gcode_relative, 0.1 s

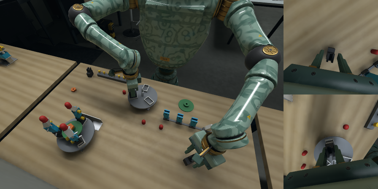R 441 -94 90, -1 0 -100, -86 -51 1, 23. L 645 243 53, 17 -19 -97, -75 -67 0, 44. Base. Camera 825 109 615, -58 -23 -79, -35 94 -2

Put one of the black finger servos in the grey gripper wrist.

T1 G91 G1 X-0.1 Y-0.1 Z-1.8 A0.0 B0.0 C0.0 S0.0
T2 G91 G1 X0.2 Y-0.2 Z-2.6
